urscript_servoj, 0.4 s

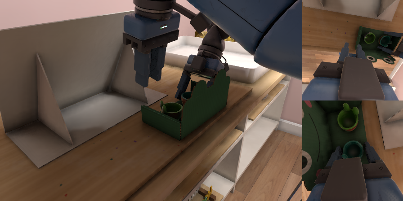R joints 16 -11 99 35 -85 -87, 402 -177 37, 22 53 -82, 93 -37 0, 73. L joints -30 7 110 1 -105 8, 451 1 170, 17 -12 -98, -38 -92 4, 26. Torso joints 746. Base. Camera 277 388 333, 36 -81 -46, -92 -38 -4
servoj([0.2858, -0.1861, 1.7238, 0.6135, -1.4872, -1.5149]) # right
rq_move(58) # right
servoj([-0.5153, 0.1268, 1.9215, 0.0169, -1.8378, 0.1366]) # left
rq_move(185) # left
set_torso([0.746])
set_base([0.000, 0.000, 0.0000])

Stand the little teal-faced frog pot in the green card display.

servoj([0.3004, -0.1912, 1.7575, 0.6126, -1.5190, -1.5103]) # right
rq_move(69) # right
